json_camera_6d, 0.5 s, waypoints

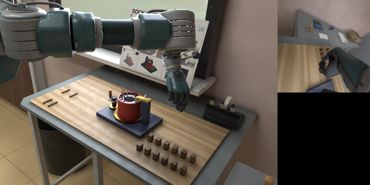R 154 52 945, -3 87 48, 26 48 -84, 9, tips 15 32 124, 16 66 125, 6 45 63, -10 42 56, -22 42 51. Base. Camera 636, 4 -88 -48
{"arm": {"position": [0.154, 0.052, 0.945], "rotation": [0.966, -0.098, 0.240, 0.258, 0.476, -0.841], "gripper": 0.009, "thumb": [0.015, 0.032, 0.124], "index": [0.016, 0.066, 0.125], "middle": [0.006, 0.045, 0.063], "ring": [-0.010, 0.042, 0.056], "little": [-0.022, 0.042, 0.051]}, "base": [0.000, 0.000, 0.000]}

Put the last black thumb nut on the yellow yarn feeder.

{"arm": {"position": [0.047, -0.017, 0.948], "rotation": [0.998, 0.055, -0.016, -0.041, 0.481, -0.876], "gripper": 0.000, "thumb": [0.017, 0.043, 0.120], "index": [0.017, 0.055, 0.122], "middle": [0.006, 0.045, 0.063], "ring": [-0.010, 0.042, 0.056], "little": [-0.021, 0.042, 0.051]}, "base": [0.000, 0.000, 0.000]}
